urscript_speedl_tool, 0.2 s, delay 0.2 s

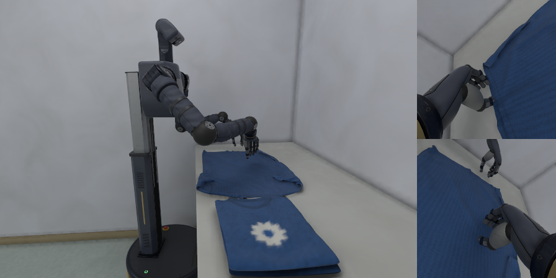R 212 365 1152, 1 100 3, 26 -4 96, 32, tips 15 23 124, 21 71 125, 4 70 125, -12 71 121, -28 73 109. L 203 388 1465, 3 100 0, -100 3 -6, 32, tips 15 -24 124, 21 -70 125, 4 -70 125, -13 -71 122, -28 -73 109. Base. Camera 447, 0 23 97, 100 2 0

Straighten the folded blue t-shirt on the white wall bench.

speedl(in_tool([-0.171, -0.158, -0.016, 0.01, -0.02, 0.57]), a=5) # right
rq_move(169) # right
set_thumb([0.000, 0.000, 0.000]) # right
set_index([0.000, 0.000, 0.000]) # right
set_middle([0.000, 0.000, 0.000]) # right
set_ring([0.000, 0.000, 0.000]) # right
set_little([0.000, 0.000, 0.000]) # right
speedl(in_tool([0.026, -0.115, -0.001, 0.00, 0.00, 0.00]), a=5) # left
rq_move(171) # left
set_thumb([0.000, 0.000, 0.000]) # left
set_index([0.000, 0.000, 0.000]) # left
set_middle([0.000, 0.000, 0.000]) # left
set_ring([0.000, 0.000, 0.000]) # left
set_little([0.000, 0.000, 0.000]) # left
set_base([0.000, 0.000, 0.00])
